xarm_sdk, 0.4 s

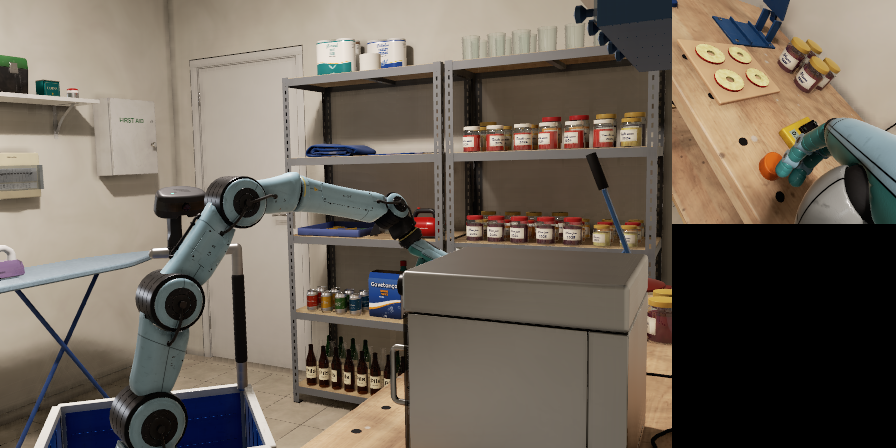R 54 727 108, 1 -2 -100, 33 94 -1, 70, tips 18 12 148, 28 99 149, 7 99 149, -12 48 79, -25 46 71. Camera 1584 51 470, -96 26 -10, 26 97 -3
arm.set_servo_cartesian([54.3, 726.6, 107.7, -179.3, 0.6, 160.5])
arm.set_gripper_position(520)
arm.move_thumb(18.0, 11.5, 148.1)
arm.move_index(28.0, 99.3, 149.0)
arm.move_middle(7.0, 99.1, 149.1)
arm.move_ring(-11.8, 47.6, 78.8)
arm.move_little(-25.0, 46.2, 70.8)

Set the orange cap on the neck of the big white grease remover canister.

arm.set_servo_cartesian([88.1, 808.9, 97.9, -180.0, 0.1, 162.5])
arm.set_gripper_position(521)
arm.move_thumb(18.1, 11.3, 148.1)
arm.move_index(28.0, 99.1, 149.4)
arm.move_middle(7.0, 99.3, 149.1)
arm.move_ring(-11.9, 48.1, 78.8)
arm.move_little(-24.6, 46.2, 70.9)
